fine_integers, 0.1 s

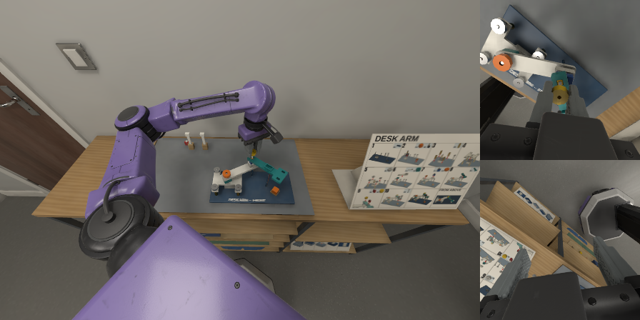R 391 -335 301, 0 0 -100, -99 10 0, 94. L 460 219 180, 0 0 -100, 89 -46 0, 23. Base. Head 34 52. Camera 113 42 619, 52 34 -78, 56 -83 0
39089,-33508,30136,21010,-23339,21,9400,46001,21886,18037,-26849,-16290,69,2307,0,0,0,5892,9013

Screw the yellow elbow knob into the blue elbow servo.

39072,-33509,30142,21011,-23344,14,9400,45960,21908,17795,-26874,-16284,48,76,-1,1,0,5888,9012
